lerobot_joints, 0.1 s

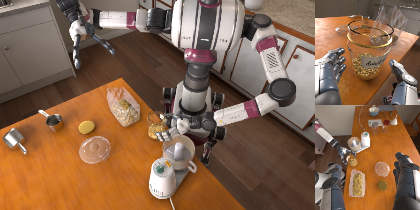R joints 142 100 81 112 -60 -82 64, 439 -423 434, 54 53 -65, 72 -69 3, 126, tips 0 -75 145, 23 74 147, 0 74 147, -23 74 147. L joints 79 19 63 94 -133 11 110, 447 -157 59, 1 -94 -34, -100 -2 1, 108, tips 0 64 145, 23 -62 147, 0 -62 147, -23 -62 147. Torso joints 200. Camera 1103 -59 917, -68 -12 -73, -17 99 -1
{"right_j1.pos": 141.9, "right_j2.pos": 99.9, "right_j3.pos": 80.9, "right_j4.pos": 112.0, "right_j5.pos": -60.4, "right_j6.pos": -81.6, "right_j7.pos": 64.3, "right_grip.pos": 100, "right_thumb_x.pos": 0.0, "right_thumb_y.pos": -75.3, "right_thumb_z.pos": 145.1, "right_index_x.pos": 23.0, "right_index_y.pos": 73.6, "right_index_z.pos": 146.7, "right_middle_x.pos": 0.0, "right_middle_y.pos": 73.6, "right_middle_z.pos": 146.7, "right_ring_x.pos": -23.0, "right_ring_y.pos": 73.6, "right_ring_z.pos": 146.7, "left_j1.pos": 78.6, "left_j2.pos": 18.9, "left_j3.pos": 62.7, "left_j4.pos": 93.7, "left_j5.pos": -133.3, "left_j6.pos": 11.2, "left_j7.pos": 110.3, "left_grip.pos": 86, "left_thumb_x.pos": 0.0, "left_thumb_y.pos": 63.7, "left_thumb_z.pos": 145.1, "left_index_x.pos": 23.0, "left_index_y.pos": -62.4, "left_index_z.pos": 146.8, "left_middle_x.pos": 0.0, "left_middle_y.pos": -62.4, "left_middle_z.pos": 146.8, "left_ring_x.pos": -23.0, "left_ring_y.pos": -62.4, "left_ring_z.pos": 146.8, "t1.pos": 199.8}

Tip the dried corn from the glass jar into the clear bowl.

{"right_j1.pos": 141.9, "right_j2.pos": 99.9, "right_j3.pos": 80.9, "right_j4.pos": 112.0, "right_j5.pos": -60.4, "right_j6.pos": -81.6, "right_j7.pos": 64.2, "right_grip.pos": 100, "right_thumb_x.pos": 0.0, "right_thumb_y.pos": -75.3, "right_thumb_z.pos": 145.1, "right_index_x.pos": 23.0, "right_index_y.pos": 73.6, "right_index_z.pos": 146.8, "right_middle_x.pos": 0.0, "right_middle_y.pos": 73.6, "right_middle_z.pos": 146.8, "right_ring_x.pos": -23.0, "right_ring_y.pos": 73.6, "right_ring_z.pos": 146.8, "left_j1.pos": 77.0, "left_j2.pos": 15.4, "left_j3.pos": 63.6, "left_j4.pos": 90.2, "left_j5.pos": -132.0, "left_j6.pos": 10.5, "left_j7.pos": 109.2, "left_grip.pos": 86, "left_thumb_x.pos": 0.0, "left_thumb_y.pos": 64.0, "left_thumb_z.pos": 145.0, "left_index_x.pos": 23.0, "left_index_y.pos": -62.9, "left_index_z.pos": 146.3, "left_middle_x.pos": 0.0, "left_middle_y.pos": -62.9, "left_middle_z.pos": 146.3, "left_ring_x.pos": -23.0, "left_ring_y.pos": -62.9, "left_ring_z.pos": 146.3, "t1.pos": 199.9}
